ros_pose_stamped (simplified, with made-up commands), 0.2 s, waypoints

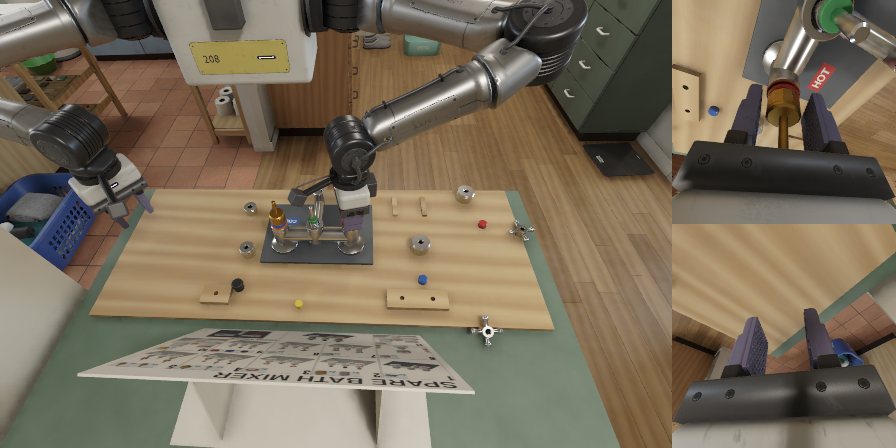R 416 -177 1019, 0 0 -100, 76 -65 0, 40. L 385 241 972, 0 0 -100, -97 -22 0, 42. Base. Camera 816 253 1485, -62 -6 -78, -4 100 -5
right_pose: {position: {x: 0.4165, y: -0.1768, z: 1.0191}, orientation: {x: -0.908, y: -0.418, z: 0.001, w: 0.001}}
right_gripper: {position: 0.0398}
left_pose: {position: {x: 0.3854, y: 0.2405, z: 0.9715}, orientation: {x: 0.782, y: -0.623, z: 0.001, w: 0.000}}
left_gripper: {position: 0.0424}
base: {forward: 0.0000, left: 0.0000, turn_left: 0.000}

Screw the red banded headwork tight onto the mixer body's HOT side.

right_pose: {position: {x: 0.4167, y: -0.1769, z: 1.0191}, orientation: {x: -0.911, y: -0.413, z: 0.001, w: 0.001}}
left_pose: {position: {x: 0.3861, y: 0.2393, z: 0.9712}, orientation: {x: 0.899, y: -0.437, z: 0.001, w: 0.000}}
base: {forward: -0.0004, left: 0.0000, turn_left: 0.000}
